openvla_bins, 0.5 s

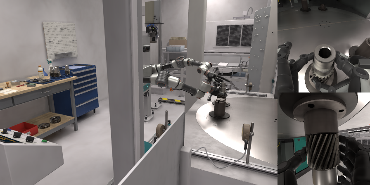R 712 14 1784, 80 25 54, -50 -23 84, 65, tips 0 -43 145, 23 39 147, 0 40 146, -23 37 147. L 712 -68 1766, 57 61 -55, -78 18 -60, 39, tips 0 30 145, 23 -78 145, 0 -26 147, -23 -77 145. Base. Camera 608, -2 -96 -27

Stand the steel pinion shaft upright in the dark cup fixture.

129 130 129 128 128 128 143 128 106 132 128 142 130 128 142 130 128 142 130 129 128 128 128 128 128 89 128 150 135 128 128 128 128 97 141 128 128 128 128 128 128
